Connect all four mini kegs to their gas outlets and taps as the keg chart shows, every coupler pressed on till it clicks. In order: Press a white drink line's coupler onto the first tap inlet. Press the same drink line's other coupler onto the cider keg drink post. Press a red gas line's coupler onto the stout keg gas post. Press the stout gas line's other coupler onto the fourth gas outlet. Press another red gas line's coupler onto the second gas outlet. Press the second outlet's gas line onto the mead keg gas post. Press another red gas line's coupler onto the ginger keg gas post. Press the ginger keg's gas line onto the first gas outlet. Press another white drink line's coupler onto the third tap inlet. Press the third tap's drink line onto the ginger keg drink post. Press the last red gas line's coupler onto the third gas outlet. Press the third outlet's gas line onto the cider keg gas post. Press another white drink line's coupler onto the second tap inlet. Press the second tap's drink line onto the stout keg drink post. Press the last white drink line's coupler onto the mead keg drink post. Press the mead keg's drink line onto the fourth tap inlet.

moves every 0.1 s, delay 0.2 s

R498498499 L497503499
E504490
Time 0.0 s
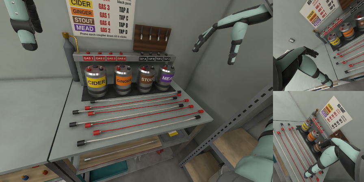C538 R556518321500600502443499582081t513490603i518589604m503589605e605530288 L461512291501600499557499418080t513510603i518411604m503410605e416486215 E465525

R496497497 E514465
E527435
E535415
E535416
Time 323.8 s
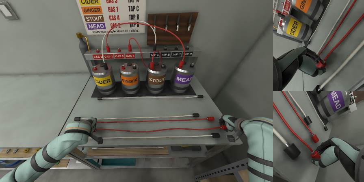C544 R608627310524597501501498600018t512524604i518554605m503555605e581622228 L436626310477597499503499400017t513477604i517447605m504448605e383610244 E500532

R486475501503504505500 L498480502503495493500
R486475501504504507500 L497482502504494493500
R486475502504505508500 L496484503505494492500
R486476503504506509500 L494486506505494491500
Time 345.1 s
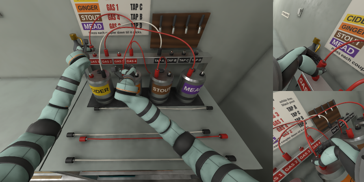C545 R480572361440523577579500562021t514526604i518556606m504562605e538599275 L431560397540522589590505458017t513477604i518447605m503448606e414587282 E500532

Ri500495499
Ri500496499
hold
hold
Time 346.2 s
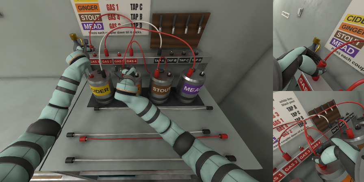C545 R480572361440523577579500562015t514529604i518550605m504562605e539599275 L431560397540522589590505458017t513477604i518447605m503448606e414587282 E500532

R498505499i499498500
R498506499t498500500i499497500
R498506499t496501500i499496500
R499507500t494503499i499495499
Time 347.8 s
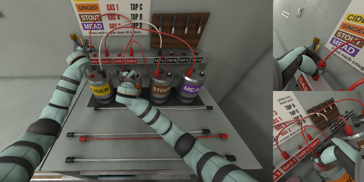C545 R480575361440522577579501562016t517528605i518549605m504562605e540600275 L431560397540522589590505458017t513477604i518447605m503448606e414587282 E500532

R497503499t495502500
R498501499t499500500
R498499499t500498501i500501500m500501500
Rt500497500i500502500m500502500 Lt499486496i499508498m501507497
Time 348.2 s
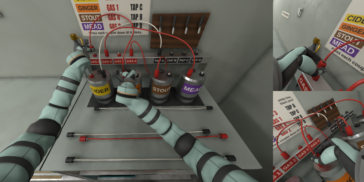C545 R480575361440522577579500562015t517529604i518549605m504562605e540600275 L431560397540522589590505458017t513477604i518447605m503448606e414587282 E500532

Rt500496500i500503500m500503500
Rt500496500i500503500m500503500
Rt498489500i500509500m500507500
Rt497490500i500510500m500505500
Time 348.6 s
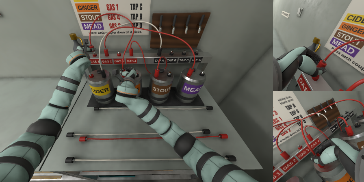C545 R480575361440522577579500562020t517526605i518552605m504565605e539600275 L431560397540522589590505458017t512477604i518447606m503448606e414587282 E500532

Rt497493500i500509500m500502500
Rt497497500m500499500
R499500497m500497500
R501499494m500496500 L499501497
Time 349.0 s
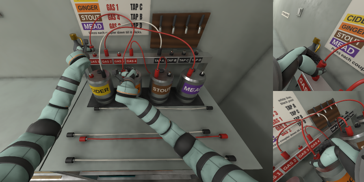C545 R480575361440522577579500562037t514516605i518562605m504569605e539600275 L431560397540522589590505458017t512477604i518447606m503448606e414587282 E500532

R504498491m500495500
R507495487 L499501498
R510493484 L500502498
R511492482e520505499
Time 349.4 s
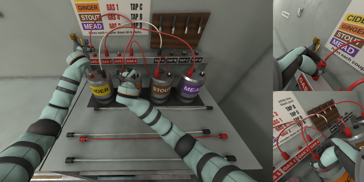C545 R482573359440522577579500562036t513516605i518563605m504565605e541602273 L432560397540522589590505458017t512477604i518447606m503448606e414587282 E500532

R511492481 L499502497
R509493483 L498502497501500499500
R507495486 L498502497
R505497489 Lt501486496
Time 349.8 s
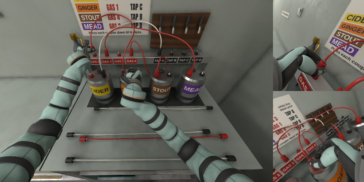C545 R488569351440522577579500562035t513516605i518563605m504563605e543605271 L432561397540522589590505458017t512477604i518447606m503448606e414587282 E500532

R503499493
hold
R498500498
hold
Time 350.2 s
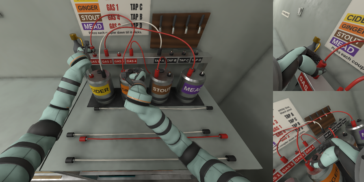C545 R490568348440522577579500562035t513516605i518563605m504563605e544607269 L432561397541521589590505458017t512477604i518447606m503448606e414588281 E500532

hold
L498501497
L498502497
L498503497
L497504497
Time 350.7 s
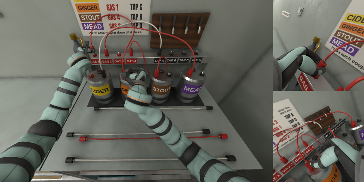C545 R490568348440522577579500562035t513516605i518563605m504563605e544607269 L432561397541521589590505458017t512477604i518447606m503448606e414588281 E500532

L497505498
L498505498
L499505498
L498505498
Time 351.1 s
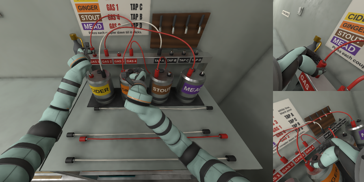C545 R490568348440522577579500562035t513516605i518563605m504563605e544607269 L432563397541521589590505457017t513477604i518447606m503448606e414589281 E500532

L498506498
L498507498
R500500499500500500500 L498500498
hold
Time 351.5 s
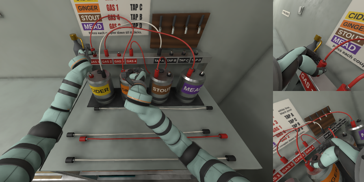C545 R490568348440522577579500562035t513516605i518563605m504563605e544607270 L432564397541521589590505458017t514477604i518447606m503448605e414589281 E500532

hold
hold
hold
hold
Lt501480494i499511496m501507497
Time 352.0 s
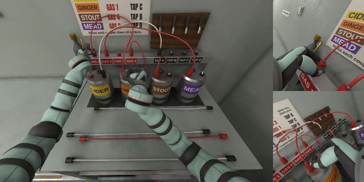C545 R491567348440522577579500562035t513516605i518563605m504563605e544607269 L432564397541522589590505457017t513478604i517447606m503448605e414589281 E500532

L499500497t503470487i499518492m501511495
L500501497t504466484i499521491m501512494
L499502497t504466484m500513494
L499504497
R498501498 L499505497
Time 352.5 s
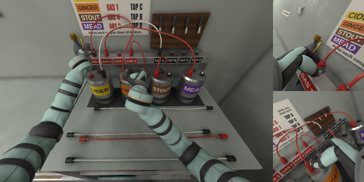C545 R491568348440522577579500562035t513516605i518563605m504563605e544607269 L432564397541521589590505458016t513476604i516447605m505448605e414589280 E500532

L499506497
L498507498
L498507498t502468485i500523490m500514493
L499507498
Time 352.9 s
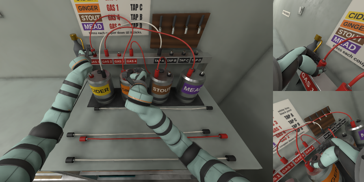C545 R491568348440522577579500562035t513516605i518563605m504563605e544607270 L432565397541521589590505458015t515475604i516447606m504448606e414590281 E500532

L499508498
L499509498
L499509498
L499510498
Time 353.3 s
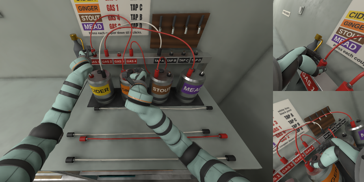C545 R491568348440522577579500562035t513516605i518563605m504563605e544607270 L432566397541521589590505458015t516476604i521447606m503448605e414591280 E500532

L499509498t499468485
L499510498
L498512499t501468485m501513494
R499501500500500500500 L498502499500500500500
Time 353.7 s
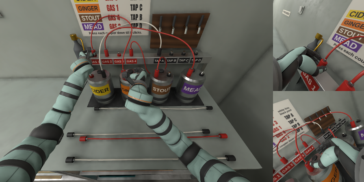C545 R491568348440522577579500562035t513516605i518563605m504563605e544607270 L432567397541520589590505458015t517475604i521447606m503448605e414591280 E500532

R499501500 L498501499499500499500
hold
R498500498
hold
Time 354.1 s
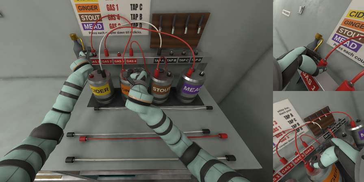C545 R491567348440522577579501562035t513516605i518563605m504563605e544607270 L432566397541521589590505457015t516475604i521447606m503449605e414591280 E500532

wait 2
L499501498
L499500498
R498501499 L499499498499500499500
hold
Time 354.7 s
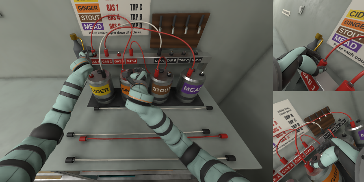C545 R491567348440522577579500562035t513516605i518563605m504563605e544607269 L432566397541521589590505457015t516475604i521447606m503449605e415591280 E500532

L498498498
L498497498
L499497497
L499496497t504468484
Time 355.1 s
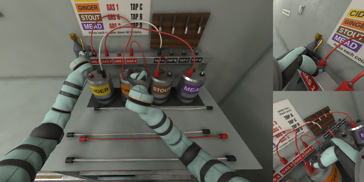C545 R491567348440522577579500562035t513516605i518563605m504563605e544607269 L432566396541522589590504457015t515476604i521447606m502449605e415591280 E500532

hold
R500499497 L499499496
hold
hold
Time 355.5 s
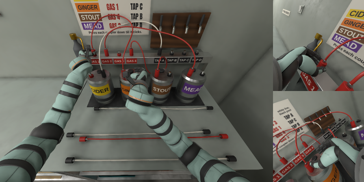C545 R491567347440522577579501562035t513516605i518563605m504563605e544607269 L433565396541522589590504457015t514476604i520447606m502448605e415591279 E500532

L498499497500500500500t506467484
hold
hold
L498503498
L498506498
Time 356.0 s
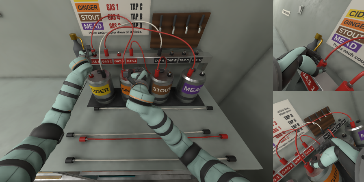C545 R492567347440522577579501562035t513516605i518563605m504563605e544607269 L432566396541522589590504457015t514476604i520447606m502449605e415591279 E500532

R498501498500500500500 L499508498
L499510498
hold
hold
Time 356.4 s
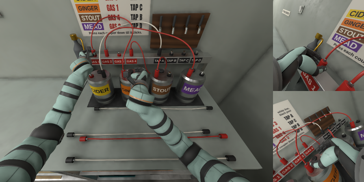C545 R492567348440521577579501562035t513516605i518563605m504563605e544607270 L432567397541521589590505457015t518475604i521447606m503449605e415591280 E500532

L499508498
hold
Lt501475490i496518493m501510496
L499506498t500491498i498506498m500503499
L499505498t500501500i500499500m500499500
Lt499502500
Lt499502500i500499500m500498500
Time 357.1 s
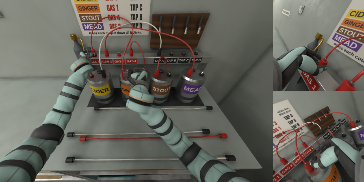C545 R492567348440521577579501561035t513516605i518563605m504563605e544607270 L432567397541521589590505457016t519475604i521445606m503448606e415592280 E500532

L498502498t499502500i500499500m500498500
Lt498505499i500495499m500495499
Lt496507500i498494499m500491499
Lt496505500i497495499m500494499
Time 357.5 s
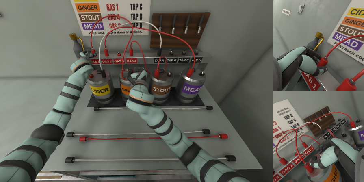C545 R492567348440521577579501561035t513516605i518563605m504563605e544607269 L432568396541522589590504457022t519478604i522443606m503445606e415592279 E500532

Lt496502501i497498500m500497500
L497498494
L495495490
L493494486
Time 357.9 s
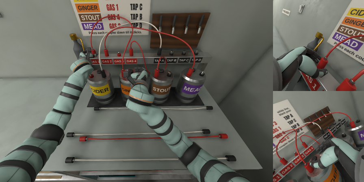C545 R492567347440521577579501561035t513516605i518563605m504563605e544607269 L432568396541522589590504457033t514484604i519438605m503438605e415592279 E500532

L492493484
L493494487
L495497491
L497500495
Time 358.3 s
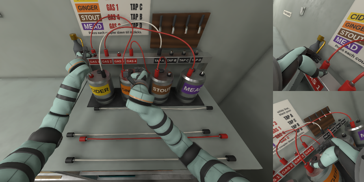C545 R492567347440521577579501562035t513516605i518563605m504563605e544607269 L430564391541522589590504457033t513483605i518438606m503438605e413594277 E500532

hold
hold
hold
B499500500
B490500500
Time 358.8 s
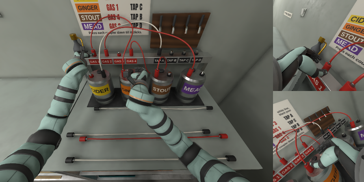C545 R492567348440521577579501561035t513516605i518563605m504563605e544607269 L430564390541522589590504457033t513483605i518438606m503438605e412595276 E500532

L498500497 B476501500
B466502498
B463504497
B468503499
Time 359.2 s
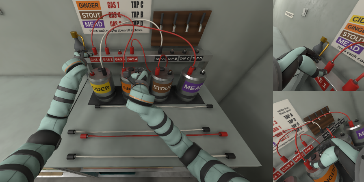C545 R492567346440521577579501561035t513516605i518563605m504563605e544607268 L430564388541522589590504457033t513483605i518438606m503438605e412595275 E500532

B483501502
hold
hold
hold
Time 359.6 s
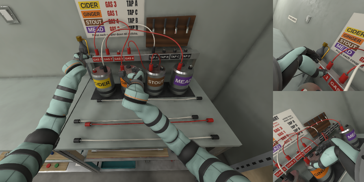C544 R487567353440521577579500562035t513516605i518563605m504563605e538607279 L425564396541521589590504457033t513483605i518438606m503438605e406595285 E500532

L504496495
hold
hold
hold
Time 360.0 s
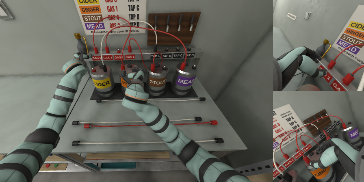C544 R487568351440521577579500562035t513516605i518563605m504563605e537607275 L425564394541521589590505457033t513483605i518438606m503438605e406595281 E500532

hold
hold
R500499495500499498500t500502500i500498500m500497500 L498497492
R502498491499499497500t500505499m500499500 L496496484
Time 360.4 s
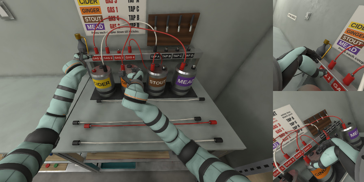C544 R487568352440522577579500562035t513516605i518563605m504563605e538606275 L425565394541522589590504457033t513483605i518438606m503438605e406595281 E500532

R504500491498498496500t500502500m500498500 L492498479
R506502491497497494500t500505499i500498500 L489498476
R508503489496497493500t500509498i500494499m500496499 L489499474
R509503487496497492500t500499500i500499500m500499500 L489499472e505509494
